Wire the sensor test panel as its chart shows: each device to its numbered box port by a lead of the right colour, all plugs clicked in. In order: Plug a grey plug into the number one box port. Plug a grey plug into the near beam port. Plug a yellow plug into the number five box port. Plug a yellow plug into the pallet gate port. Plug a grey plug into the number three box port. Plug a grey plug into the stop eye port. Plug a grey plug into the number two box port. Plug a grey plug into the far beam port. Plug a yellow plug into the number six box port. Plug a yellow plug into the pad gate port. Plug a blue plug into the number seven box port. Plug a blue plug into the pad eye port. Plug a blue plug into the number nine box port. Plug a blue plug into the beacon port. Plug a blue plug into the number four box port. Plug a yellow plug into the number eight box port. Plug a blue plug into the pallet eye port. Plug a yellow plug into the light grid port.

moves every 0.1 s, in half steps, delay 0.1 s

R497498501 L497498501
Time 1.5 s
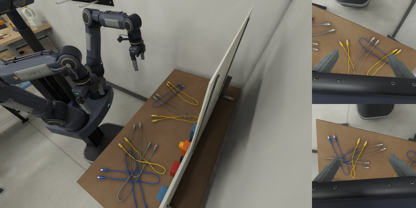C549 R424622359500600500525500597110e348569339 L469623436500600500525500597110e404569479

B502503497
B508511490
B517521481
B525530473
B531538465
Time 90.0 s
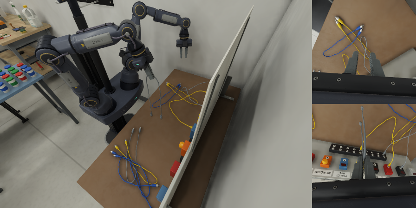C549 R494613395532594491525501597003e399565382 L545653497501596471600500504025e469574514

R530528573501508498500
R516536539
R502542505500502500500
R492530484
R489516478
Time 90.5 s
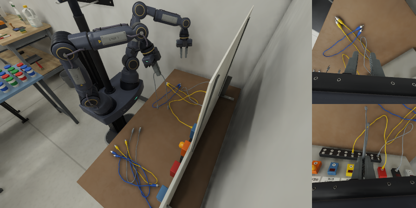C549 R498622404532594490529501596003e404566386 L545653497501596471600500504025e469574513

R491508479
R491508479
R491508479
R489508478
R489506474
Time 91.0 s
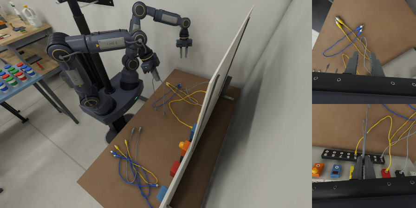C549 R496626398532594490529501596003e402566383 L545653497501596471600500504025e469574514

R488508467
R485508459
R482508454
R481508451
R483508452
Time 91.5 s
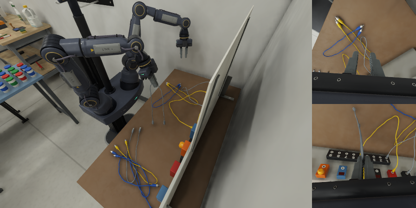C549 R493628386532594490529501596003e397566379 L545653497501596471600500504025e469574513

R482508449
R481510447
R479512441
R478518437
R476524432
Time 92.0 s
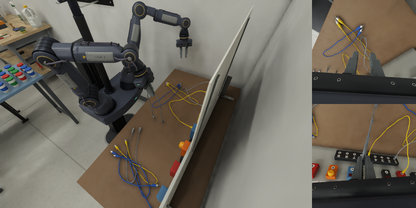C549 R488632371532594490529500596003e392566376 L545653497501596471600500504025e469574514

R477530430
R475536425501502503500
R476540423
R475552425501500503500
R474562427500500504500
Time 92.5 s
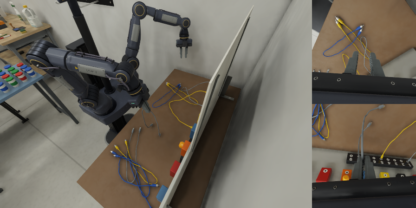C549 R483641353531595490529500596003e390567373 L545653497501596471600500504025e469574514

R475570425500500504500
R476572427502500505500
R475578429502500505500
R477580434500500504500
R478586437500500506500
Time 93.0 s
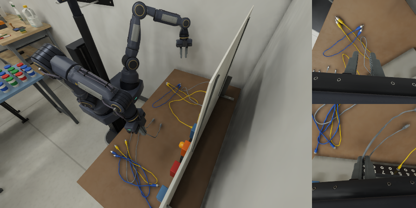C549 R477662333526596492529500596003e400570367 L545653497501596471600500504025e469574513

R479588441501500507500
R483588447501500507500
R482592449501500507500e557536461
R485596457501500507500
R487596464501500507500
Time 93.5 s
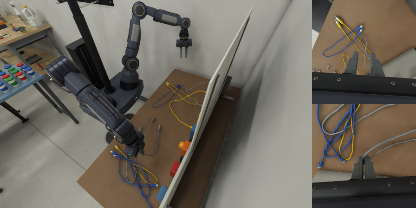C549 R472687318519598494529500596003e416579356 L545653497501596471600500504025e469574513

R489586474
R491574481500500504500
R493558486500500504500
R498546490501500503500
R496534494501500503500
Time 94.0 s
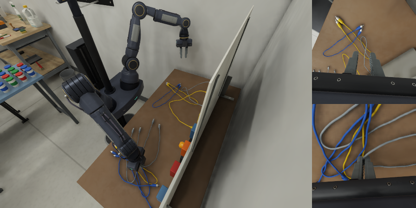C549 R470709312514599495529500596003e425590346 L545653497501596471600500504025e469574513

R497524497
R496512498
R498504499
hold
hold
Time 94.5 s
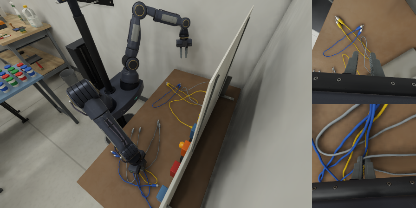C549 R470713311513599496529500596003e426593345 L545653497501596471600500504025e469574513

R497502501500500500522
hold
hold
hold
hold
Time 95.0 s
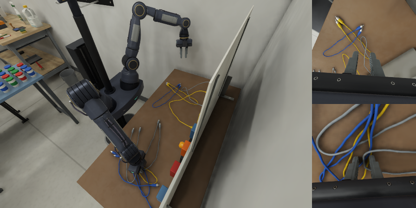C549 R470713311513599495529501596025e426593345 L545653497501596471600500504025e469574513

hold
hold
R498488504
R498468504
R500442504501498498500
